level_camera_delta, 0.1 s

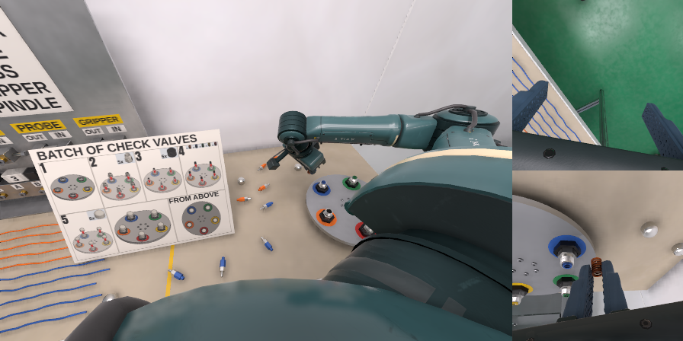R 167 420 435, 42 86 28, -56 0 83, 12. L -467 270 -149, 0 100 0, -51 0 -86, 110. Base. Head -34 45. Camera 536, 0 70 71, 100 0 0

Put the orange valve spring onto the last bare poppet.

R509500476500516500497 L500500500 B500500500
